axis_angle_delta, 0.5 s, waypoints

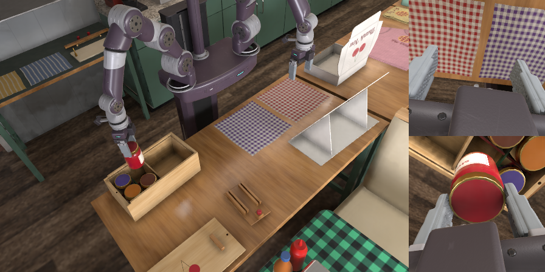R 159 -521 236, 0 0 -100, 77 -64 0, 67. L 328 263 283, 0 0 -100, 0 -100 0, 94. Base. Camera 1033 -702 1092, -60 36 -71, 60 79 -10

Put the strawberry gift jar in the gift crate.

right position: 0.7 -0.6 -7.6; rotation: 0.12 0.06 0.99 0.5; gripper: 5.8
left position: 0.0 0.0 0.0
base: 0.0 0.0 0.0
